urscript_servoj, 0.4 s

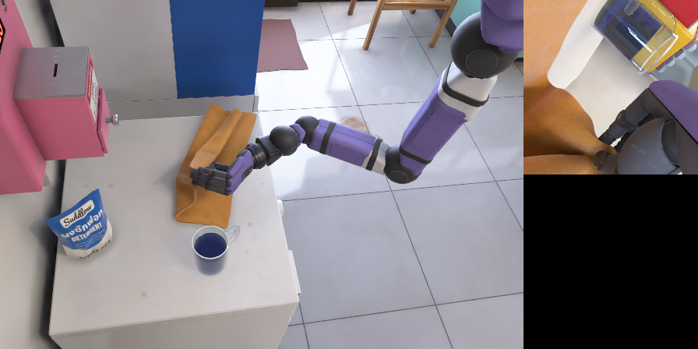R joints 31 -3 100 -59 -8 -87, 521 -26 120, 99 -17 -3, 17 98 -8, 0, tips 16 40 121, 22 55 121, 3 50 124, -13 48 120, -27 49 106. Torso joints 333. Base. Camera 533 587 1009, -15 -56 -81, -99 14 9
servoj([0.5385, -0.0512, 1.7414, -1.0240, -0.1331, -1.5158])
rq_move(255)
set_thumb([0.016, 0.040, 0.121])
set_index([0.022, 0.055, 0.121])
set_middle([0.003, 0.050, 0.124])
set_ring([-0.013, 0.048, 0.120])
set_little([-0.027, 0.049, 0.106])
set_torso([0.333])
set_base([0.000, 0.000, 0.0000])

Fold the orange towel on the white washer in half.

servoj([0.5461, -0.0841, 1.7161, -1.1018, -0.2380, -1.7442])
set_thumb([0.022, 0.078, 0.097])
set_index([0.019, 0.029, 0.109])
set_middle([0.006, 0.035, 0.116])
